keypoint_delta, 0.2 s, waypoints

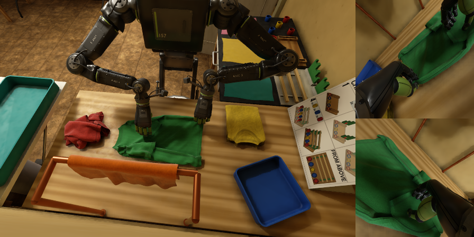R -140 789 420, 0 100 1, 4 1 -100, 36, tips 15 21 124, 21 72 126, 4 72 125, -13 72 121, -27 75 109. L 104 765 462, 2 100 7, 27 -8 96, 0, tips 15 -45 122, 22 -58 126, 3 -55 124, -13 -50 121, -28 -52 110. Base. Camera 812, 0 86 52, 100 0 0

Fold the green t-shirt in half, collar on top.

R500501500499499504500499495t499499501i500500500m500500500r500500500l500500500 L500500500t503478489i498518492m501506497r500500500l500500500 B500500500
